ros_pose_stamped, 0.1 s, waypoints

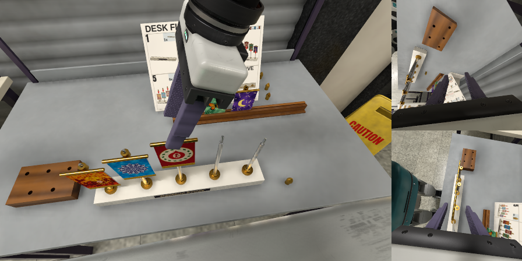R 328 -6 303, 1 34 -94, 100 -3 0, 56. L 462 411 263, 42 -53 -74, 78 62 0, 51. Base. Head -10 55. Camera 141 -12 552, 56 -10 -82, -17 -99 0
right_pose: {position: {x: 0.3282, y: -0.0057, z: 0.3030}, orientation: {x: -0.708, y: -0.684, z: -0.125, w: 0.121}}
right_gripper: {position: 0.0558}
left_pose: {position: {x: 0.4616, y: 0.4113, z: 0.2628}, orientation: {x: 0.405, y: 0.841, z: -0.158, w: 0.323}}
left_gripper: {position: 0.0508}
base: {forward: 0.0000, left: 0.0000, turn_left: 0.000}
head: {pan: -0.172, tilt: 0.960}

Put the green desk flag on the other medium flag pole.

right_pose: {position: {x: 0.3377, y: -0.0095, z: 0.3038}, orientation: {x: -0.707, y: -0.685, z: -0.125, w: 0.120}}
left_pose: {position: {x: 0.4618, y: 0.4115, z: 0.2625}, orientation: {x: 0.405, y: 0.841, z: -0.158, w: 0.323}}
base: {forward: 0.0005, left: 0.0001, turn_left: 0.001}
head: {pan: -0.162, tilt: 0.958}
